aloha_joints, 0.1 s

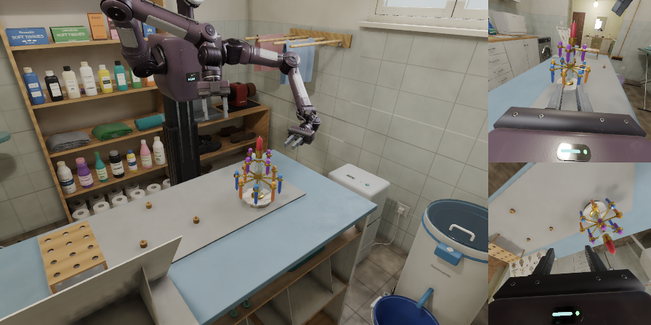R joints 142 24 -119 124 -72 13 26, 450 -121 1150, 40 -17 -90, 40 92 0, 60. L joints 70 62 -114 82 21 52 -109, 535 189 976, 25 -95 -16, -97 -25 0, 25. Torso joints 790. Base. Camera 1290 -660 1521, -68 54 -49, 62 79 1
[1.230, 1.083, -1.990, 1.435, 0.370, 0.913, -1.906, 0.23, 2.483, 0.420, -2.083, 2.169, -1.250, 0.229, 0.450, 0.54, 0.790, 0.000, 0.000, 0.000]

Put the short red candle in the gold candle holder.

[1.231, 1.084, -1.990, 1.436, 0.369, 0.912, -1.906, 0.23, 2.499, 0.451, -2.079, 2.209, -1.262, 0.237, 0.456, 0.54, 0.790, 0.000, 0.000, 0.000]
